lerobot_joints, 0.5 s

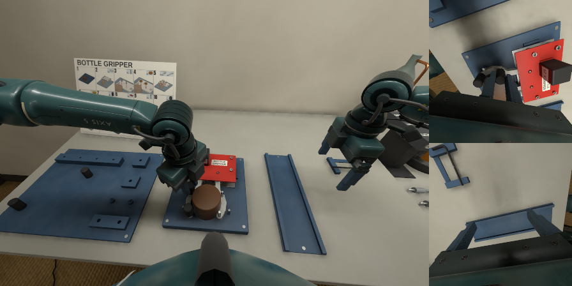R joints 95 69 -91 115 -87 93 -39, 400 -310 937, 0 0 -100, -100 9 0, 110. L joints 101 29 -102 120 -90 78 -34, 363 64 905, 7 -3 -100, 83 -56 7, 21. Torso joints 344. Base. Head 0 42. Camera 113 0 1279, 74 0 -67, 0 -100 0
{"right_j1.pos": 94.8, "right_j2.pos": 69.2, "right_j3.pos": -90.8, "right_j4.pos": 115.1, "right_j5.pos": -86.8, "right_j6.pos": 92.7, "right_j7.pos": -38.8, "right_grip.pos": 100, "left_j1.pos": 100.7, "left_j2.pos": 29.5, "left_j3.pos": -102.4, "left_j4.pos": 120.4, "left_j5.pos": -89.7, "left_j6.pos": 77.8, "left_j7.pos": -33.8, "left_grip.pos": 19, "t1.pos": 344.4, "forward.pos": 0.0, "left.pos": 0.0, "turn_left.pos": 0.0, "pan.pos": 0.1, "tilt.pos": 42.0}

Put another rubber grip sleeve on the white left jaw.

{"right_j1.pos": 94.7, "right_j2.pos": 69.0, "right_j3.pos": -90.9, "right_j4.pos": 114.8, "right_j5.pos": -86.8, "right_j6.pos": 92.7, "right_j7.pos": -38.9, "right_grip.pos": 100, "left_j1.pos": 98.0, "left_j2.pos": 28.9, "left_j3.pos": -104.4, "left_j4.pos": 119.3, "left_j5.pos": -93.1, "left_j6.pos": 76.0, "left_j7.pos": -33.7, "left_grip.pos": 0, "t1.pos": 344.2, "forward.pos": 0.1, "left.pos": 0.0, "turn_left.pos": 0.0, "pan.pos": -0.1, "tilt.pos": 42.0}
